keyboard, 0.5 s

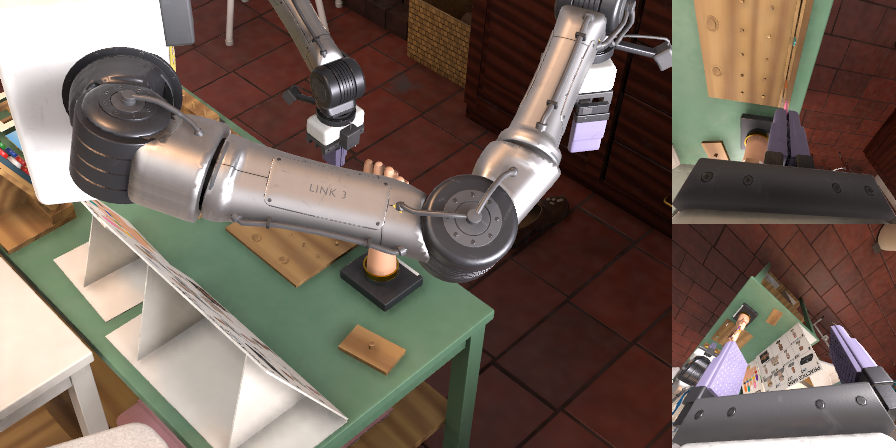R 290 791 1013, 0 100 0, 14 0 -99, 94. L -22 1172 1391, -5 100 6, 74 0 68, 1. Camera 1350, -1 69 72, 100 2 0

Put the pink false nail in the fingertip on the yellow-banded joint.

L> d58 r91 s72 i3 j3 x1
